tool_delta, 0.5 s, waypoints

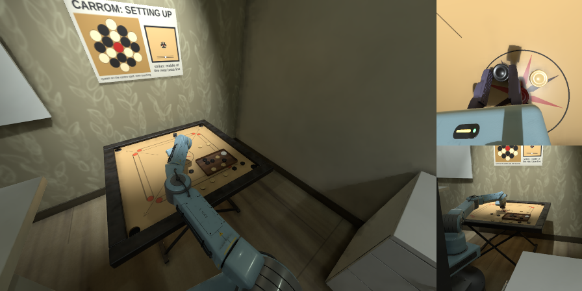R -291 599 803, -46 72 52, 75 0 67, 30. Base. Camera 1132, 0 56 83, 100 0 0

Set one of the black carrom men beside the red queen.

R500504506500501499494 B500500500
